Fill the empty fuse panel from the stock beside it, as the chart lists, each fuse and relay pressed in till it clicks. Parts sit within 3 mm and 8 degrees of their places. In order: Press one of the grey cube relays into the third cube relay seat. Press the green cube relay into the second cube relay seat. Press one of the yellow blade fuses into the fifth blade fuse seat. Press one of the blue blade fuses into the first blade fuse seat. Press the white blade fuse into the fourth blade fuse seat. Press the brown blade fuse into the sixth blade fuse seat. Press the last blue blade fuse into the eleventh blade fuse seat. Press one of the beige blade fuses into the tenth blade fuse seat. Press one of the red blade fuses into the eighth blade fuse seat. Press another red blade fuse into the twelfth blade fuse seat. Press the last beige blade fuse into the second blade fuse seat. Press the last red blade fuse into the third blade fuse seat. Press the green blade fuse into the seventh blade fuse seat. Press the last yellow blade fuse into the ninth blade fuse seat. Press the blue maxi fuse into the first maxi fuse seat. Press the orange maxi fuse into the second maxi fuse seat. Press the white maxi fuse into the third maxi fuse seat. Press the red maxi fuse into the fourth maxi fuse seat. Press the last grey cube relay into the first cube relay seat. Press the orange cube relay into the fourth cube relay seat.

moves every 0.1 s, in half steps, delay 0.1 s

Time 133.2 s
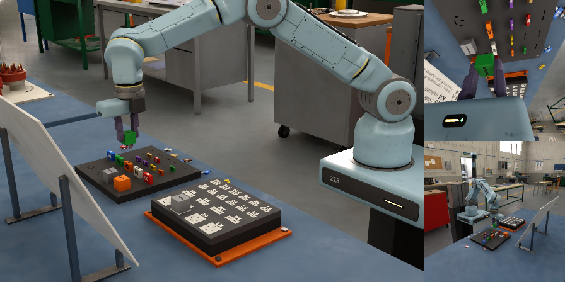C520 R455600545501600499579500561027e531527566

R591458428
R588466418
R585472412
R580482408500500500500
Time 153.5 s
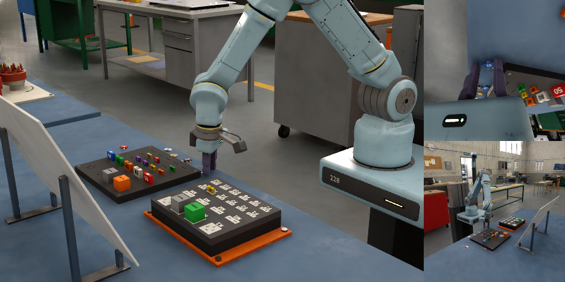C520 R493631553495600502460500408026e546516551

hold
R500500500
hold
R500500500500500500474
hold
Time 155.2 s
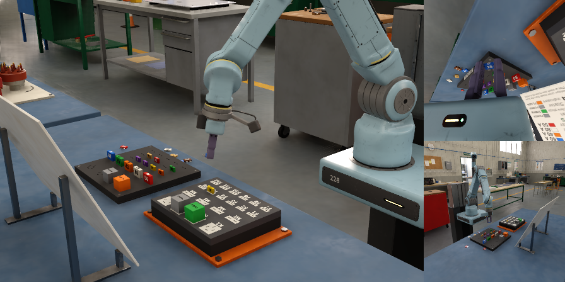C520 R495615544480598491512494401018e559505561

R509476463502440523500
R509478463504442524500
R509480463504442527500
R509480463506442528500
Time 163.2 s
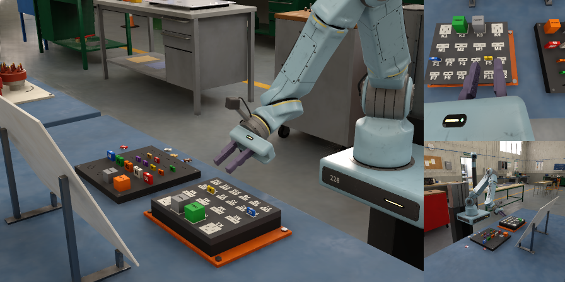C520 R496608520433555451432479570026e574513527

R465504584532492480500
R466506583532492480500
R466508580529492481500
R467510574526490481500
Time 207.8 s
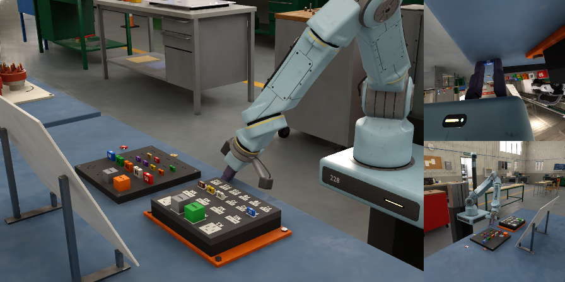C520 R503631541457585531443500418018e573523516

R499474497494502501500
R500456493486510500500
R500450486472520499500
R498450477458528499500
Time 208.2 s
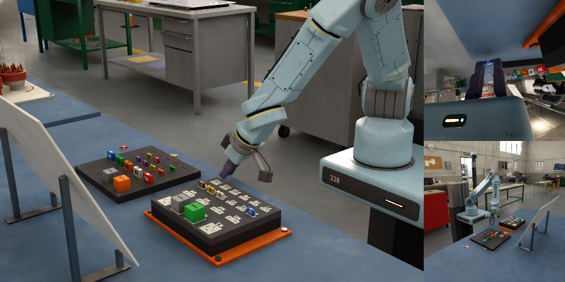C520 R503622539459588524436491423018e574514525

R498460473451534499500
R498466470448538500500
R497470472448540500500
R498474473451538499500
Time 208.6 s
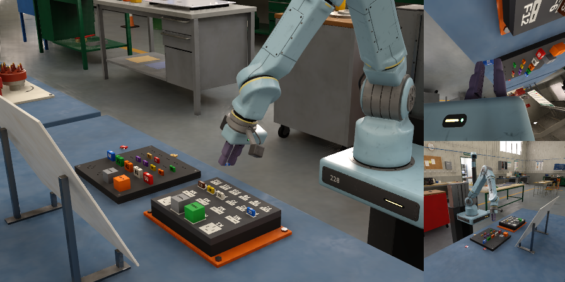C520 R502615534463593504421470447018e572504544

R498478473451538499500
R498482473451540499500
R498486477455538500500
R498490480465530499500
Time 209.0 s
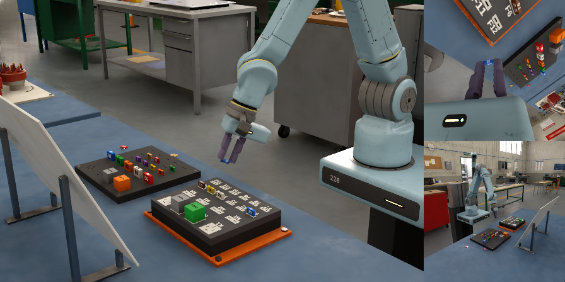C520 R502611528462590482410459486018e568500559

R499492483469526500500
R498494485469524500500
R500496486472524499500
R500496486472522499500e468510561
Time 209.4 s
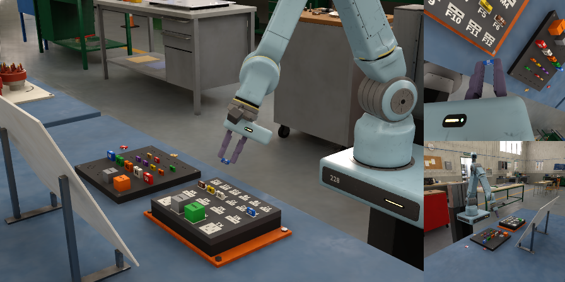C520 R502609524457584468410460517018e563501570

R500496481469524500500e459516571
R496496483467528500500
R497496479464528501500
R499498476458532499500
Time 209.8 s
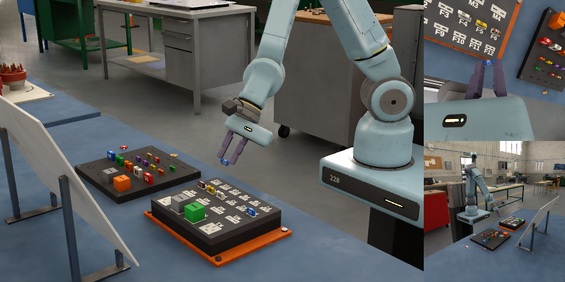C520 R502608521451577460415467540018e554505584

R499498476452536500500
R500504474452536500500
R500510474454532501500
R500516478464524501500
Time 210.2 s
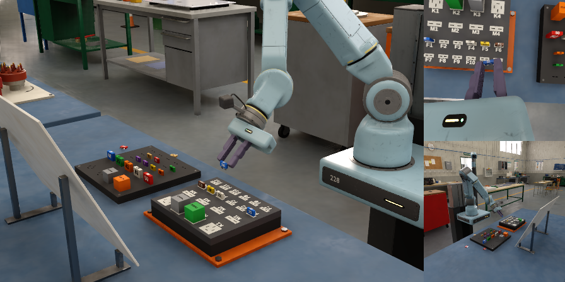C520 R502608516439562450429487570018e539517595

R501520484474518500500
R502522489485512502500
R500522496492506502500
R500514500
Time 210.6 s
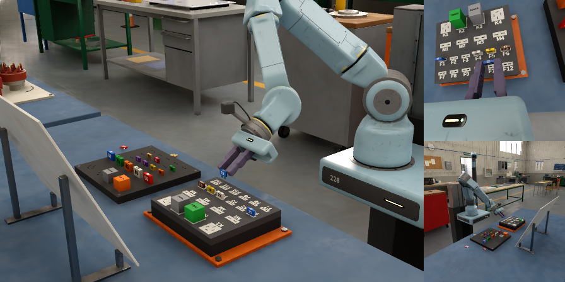C520 R501613513433553448439500579018e530527595

R500506500
R501502498
hold
hold
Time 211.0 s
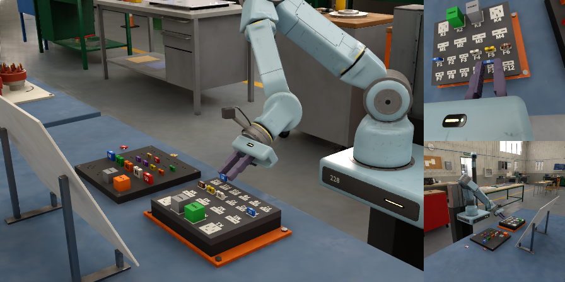C520 R502614513433553448439500579018e529528595

R500504500501500498500
R500506500502500497500
R500508500
R499508502
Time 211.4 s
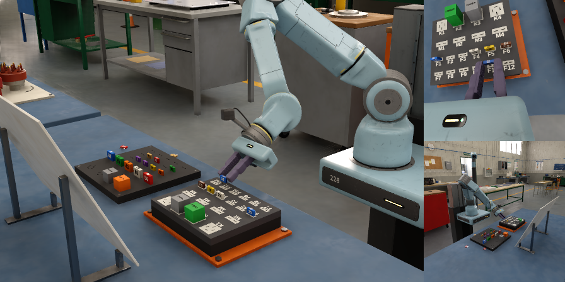C520 R502615513434554449439500579018e529528595

R499510502
R500510500
R501510498
R500512500
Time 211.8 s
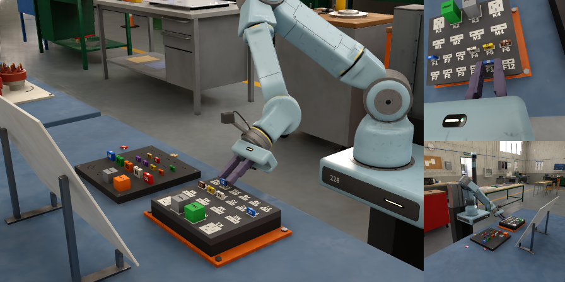C520 R502616513433554448439500579018e527530595

hold
hold
R500508500
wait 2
R499510502
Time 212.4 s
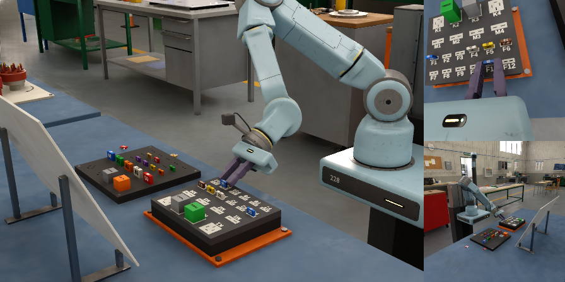C520 R502617513433553448439500579018e526531595

R499512502
R499516502
R500516500
R498514499
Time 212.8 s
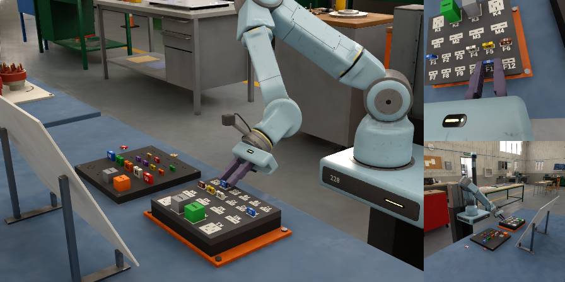C520 R502618513433553448439500579018e525532595

hold
R500504500
R500500500
R500498500
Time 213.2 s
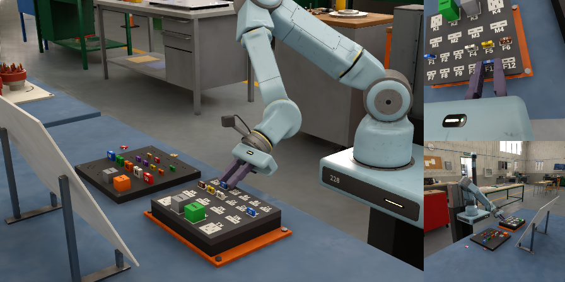C520 R501618513433554448439500579018e526532595

hold
hold
R500498500500500500510
R500498500500500500508
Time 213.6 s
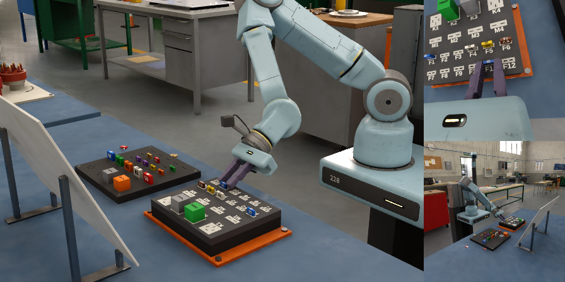C520 R501618513434554449439500579020e526531594

hold
hold
R500492500
R499480502
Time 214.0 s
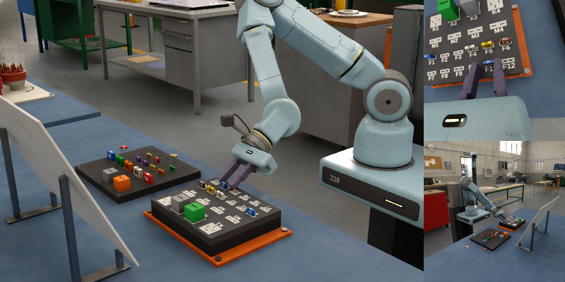C520 R501617513434554449439500579026e527530594

R495474511501498498500
R489476524503496495500
R479482544505492492500
R471490564510488488500
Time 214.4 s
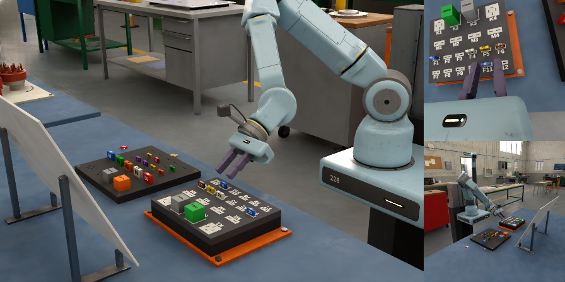C520 R498612520439559448435500576026e533524601

R464498579514484485500
R463504583518482483500
R462508585521482482500
R462510585522482483500
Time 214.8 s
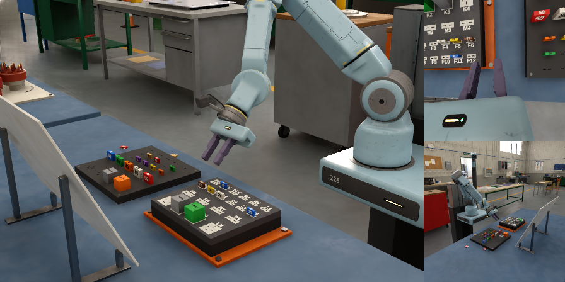C520 R490613538453573450426498567026e543517610

R461514587525480483500
R459516590529480481500
R457516594531482477500
R459516595535484475500
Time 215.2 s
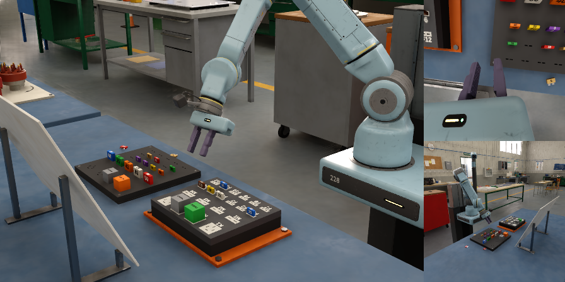C520 R480616558471588462416496554026e546512602

R458522596538486474500e470512443
R455526600542490472500e455528452
R456530598543494470500e447540457
R464530579536498473500e448546462
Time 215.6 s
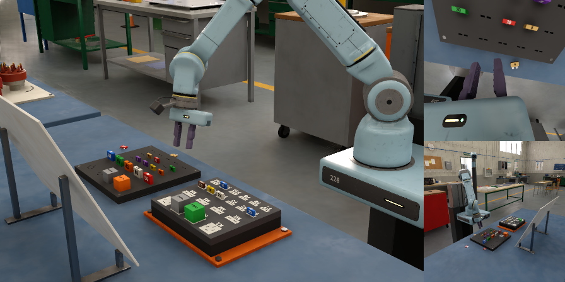C520 R471621579492599488412499547026e538517592

R471532560527502479500
R483526534516502489500
R491522518510500495500
R496514507507500497500
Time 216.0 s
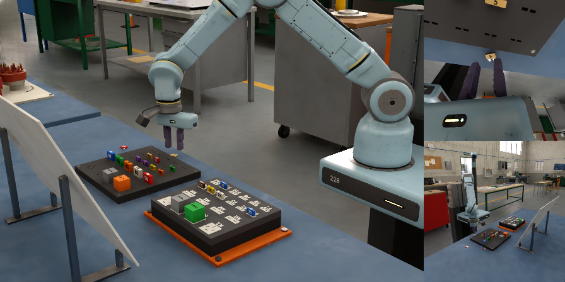C520 R467626585500600499412500547026e531524588

R499506502
hold
hold
hold
R498508499498502499500
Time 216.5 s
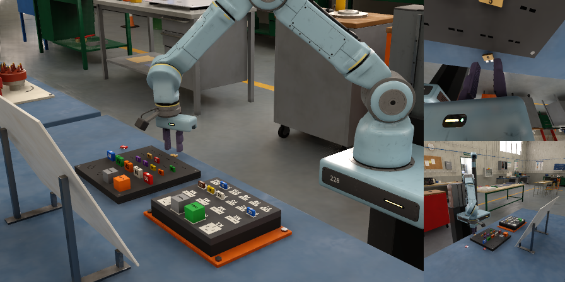C520 R467626586500600500412500548026e531525587

R498516499497502501500
R498520499
R501518498
R501514498
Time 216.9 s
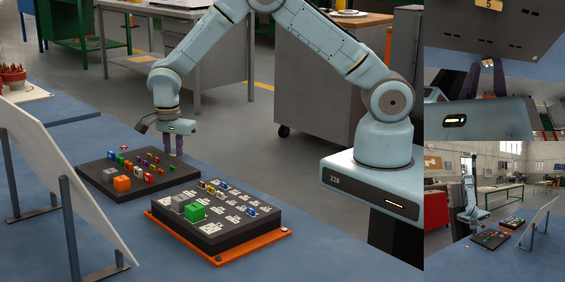C520 R467630586500600499413501548026e529527588

R503508499
R503504499
hold
hold
R500502500500500500490
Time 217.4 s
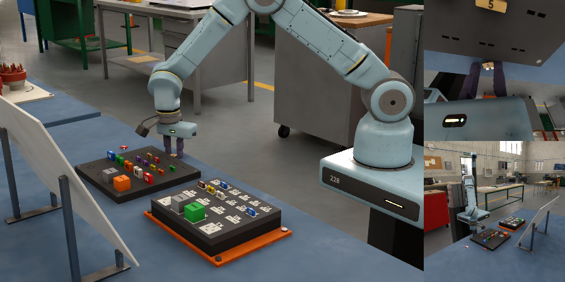C520 R467631585500600499413501549026e529527588

R500502500500500500490
R500502500500500500474
hold
hold
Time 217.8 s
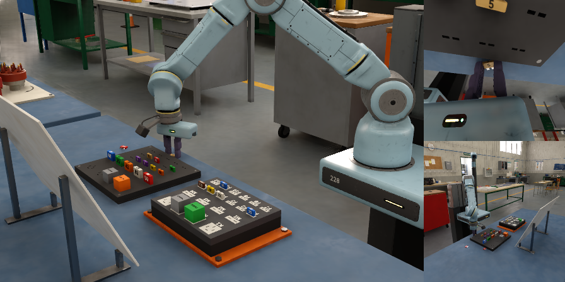C520 R467631585500600499413501549018e529527587

hold
R500498500
R500490500
R509476501500498500500
R528464504500492500500
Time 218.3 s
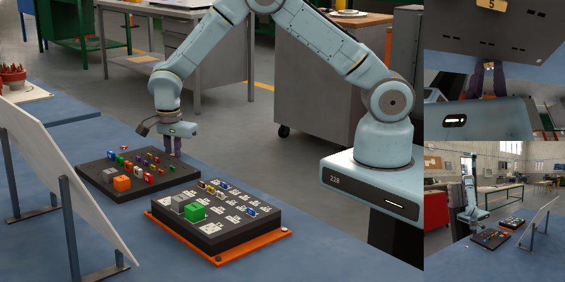C520 R468629585500600499412501548018e530525587

R540456511500478500500
R536454521500460500500
R523458531501448498500
R509470534501444498500e519488541
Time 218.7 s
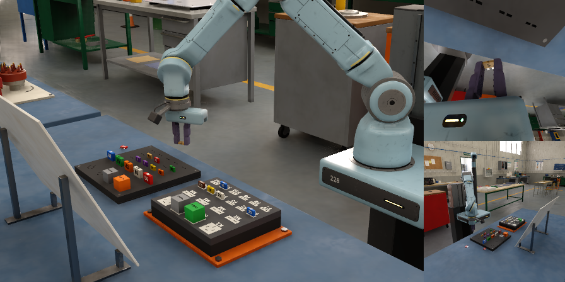C520 R475620589500600499404500528018e538517592

R494482536498442499500
R485490538498442499500
R477498535500442500500
R470502536502442501500
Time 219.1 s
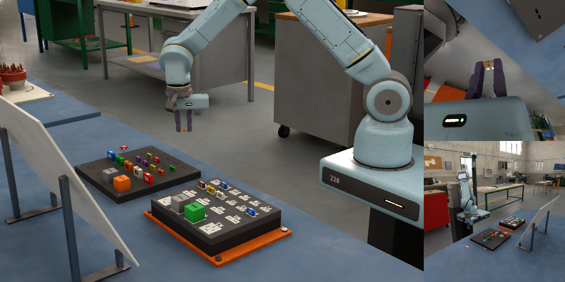C520 R472617598501600499402500478018e538519601

R465508537500444500500
R457512537500444500500
R449522536500444500500
R439532537500446500500
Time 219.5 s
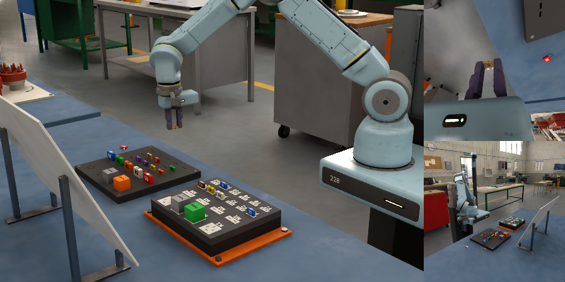C520 R465618605501600499417500444018e533527608

R436538530500456500500
R442538520501470503500
R455532511501484503500
R471522505
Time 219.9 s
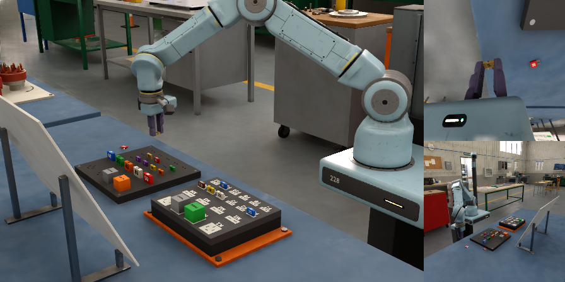C520 R452626610501600499436500423018e524541611

R483512501500498500500
R491506499
hold
hold
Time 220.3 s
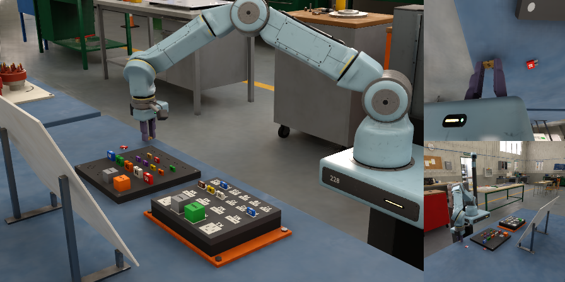C520 R448629611501600499438500422018e522544610

hold
R500506500e500504507
R500512500
R500512500
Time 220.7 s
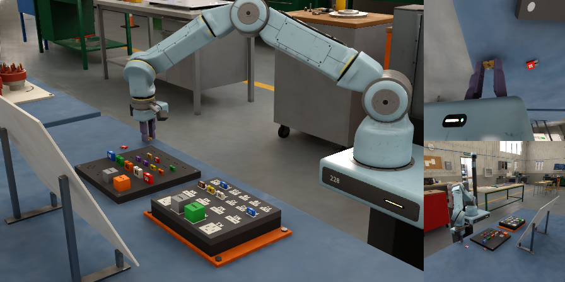C520 R448630610501600499438500422018e522545611

R500508500
R500506500
hold
hold
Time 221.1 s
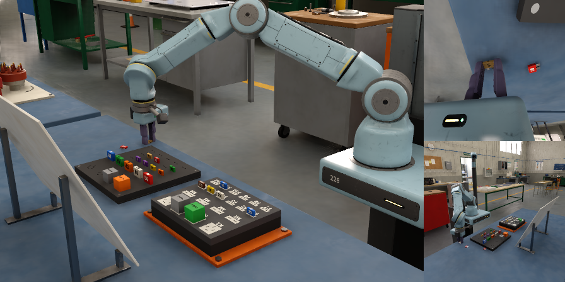C520 R448631610500600499438500422018e521545611

R500504500500500500510
R500504500500500500508
hold
hold
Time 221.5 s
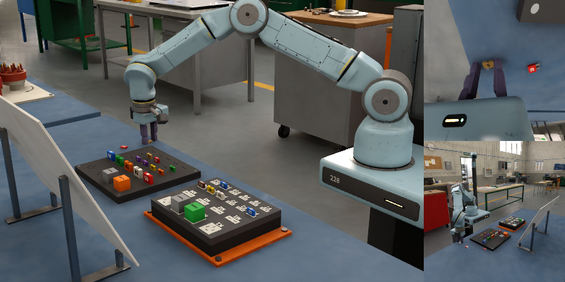C520 R448631610500600499438499422026e521545611

R500498500
R500488500
R498476499504500505500
R499470497512500515500
R501474498520500525500
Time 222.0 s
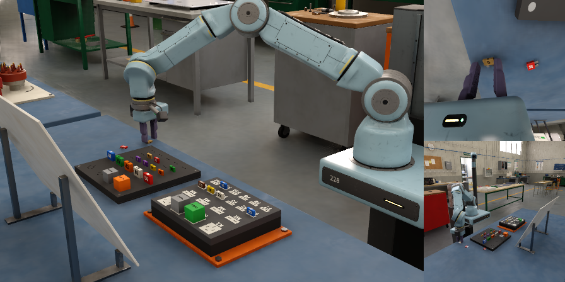C520 R448628610497600502438499422026e524540610

R501480498529500533500
R499484497531500537500
R502490494528500534500
R502496497522500528500
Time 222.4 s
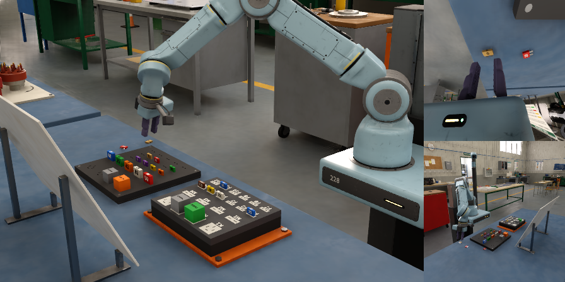C520 R448624610470593524438500422026e529528598

R499502497518500521500
R500506500512500515500e498494458
R501506498506500509500
R502506501
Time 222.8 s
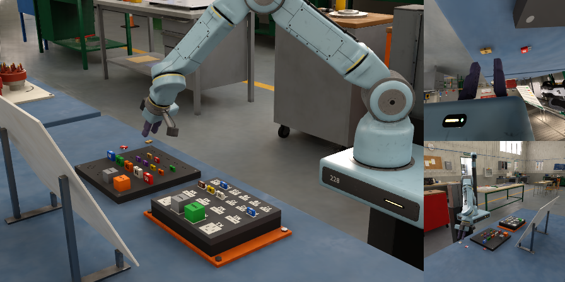C520 R448625610460586531438500422026e529526589

R498506499502500501500
hold
R500500500
hold
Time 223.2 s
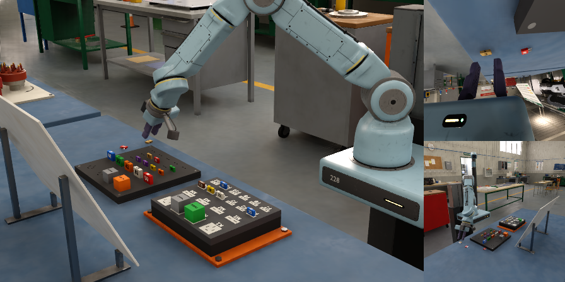C520 R448625610459585532438500422026e529527587

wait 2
R502508501
R502514501
R502520501
R502520501
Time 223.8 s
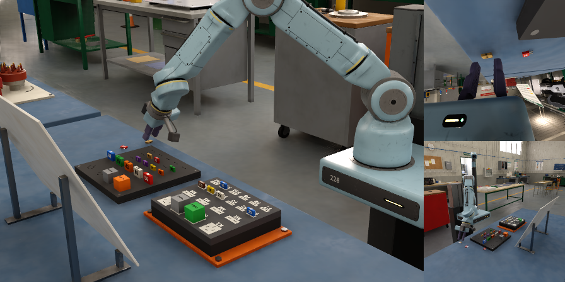C520 R449629610459585532438500422026e528528587

R502516501
R502510501
hold
hold
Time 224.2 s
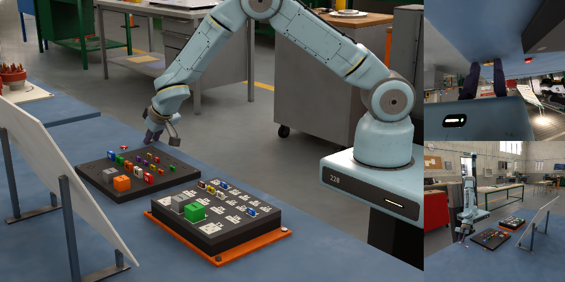C520 R449630610459585532438500422026e527529586

R500500500500502500474
hold
hold
hold
hold
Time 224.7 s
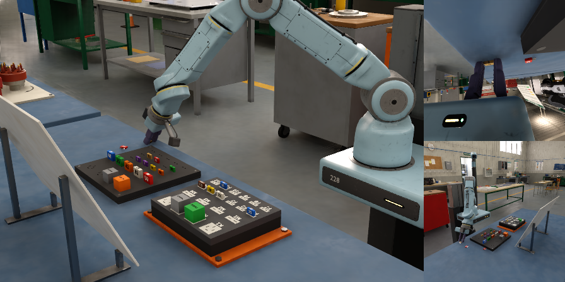C520 R449630610459585533437500422018e527529586

R500492500
R501482498497500501500
R506464490492502502500
R514446474482506505500
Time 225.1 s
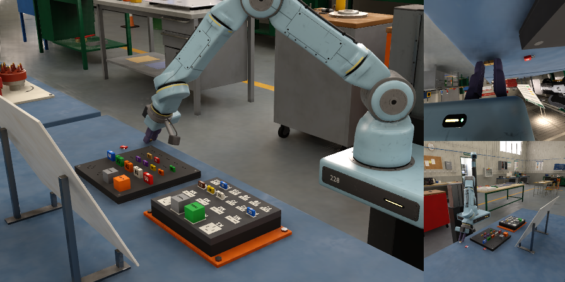C520 R449628610459586532437498422018e529526588

R529438447464512508500
R540440426449518510500
R544450416443520511500
R546458409440524509500
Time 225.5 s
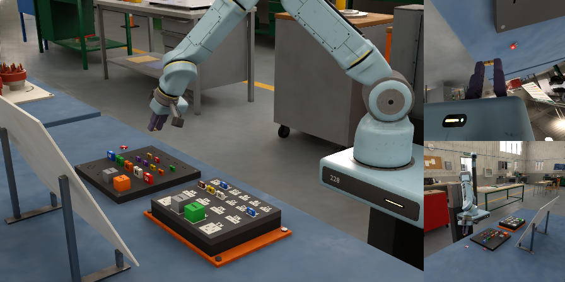C520 R456615597456589511430473434018e542515596

R549466408439526506500
R548470410440526505500
R549474405440528502500
R550478404441530500500
